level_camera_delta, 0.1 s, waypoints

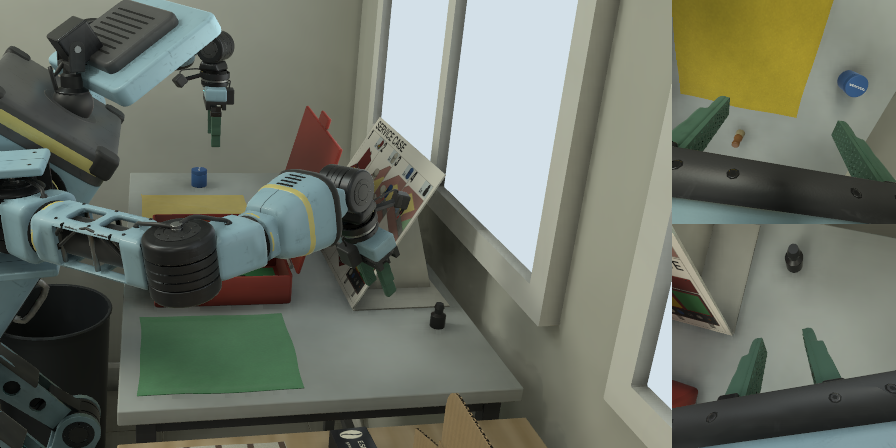R 116 589 1280, 35 89 30, 63 1 -77, 40. L -255 524 1917, 0 100 0, -21 0 98, 110. Base. Camera 1533, 3 36 93, 100 -7 0

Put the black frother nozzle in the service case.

R572518526500500499500 L500500500500500500500 B500500500
